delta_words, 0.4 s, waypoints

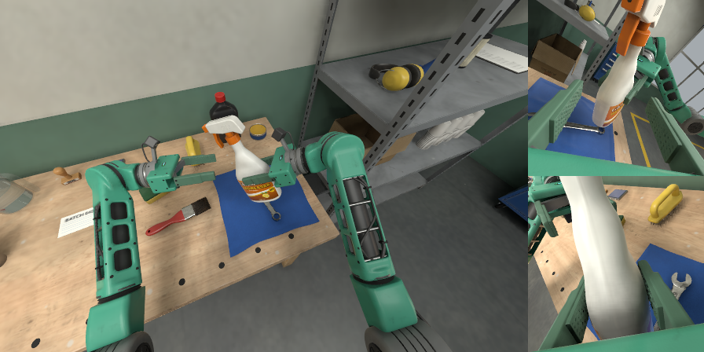R -44 409 290, -86 49 11, 23 18 96, 55. L -139 373 287, 98 4 20, 21 -36 -91, 84. Base. Camera 606, 0 82 57, 100 0 0

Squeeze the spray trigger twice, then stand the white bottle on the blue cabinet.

R right 20 down 2 near 11 tipnear 6 cw 9 tipright 13 close 9 L left 2 down 14 near 5 tipnear 14 ccw 5 tipright 6
